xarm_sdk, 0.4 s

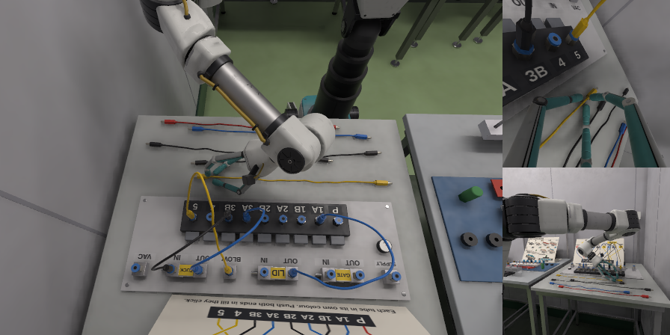R 476 -476 17, -6 -73 -69, -89 -27 36, 16, tips 0 -14 200, 12 7 200, -12 7 200. Base. Camera 762 -381 654, -43 0 -90, 3 100 -1
arm.set_servo_cartesian([476.2, -475.8, 16.8, 152.1, -39.2, -54.8])
arm.set_gripper_position(77)
arm.move_thumb(0.0, -14.4, 199.6)
arm.move_index(12.4, 7.4, 199.8)
arm.move_middle(-12.2, 7.1, 199.7)
base.move(0.0, 0.0, 0.0)

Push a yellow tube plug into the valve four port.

arm.set_servo_cartesian([477.2, -475.6, 16.0, 152.1, -39.1, -54.8])
arm.set_gripper_position(76)
arm.move_thumb(0.0, -14.3, 199.6)
arm.move_index(12.8, 7.1, 199.8)
arm.move_middle(-12.0, 7.1, 199.8)
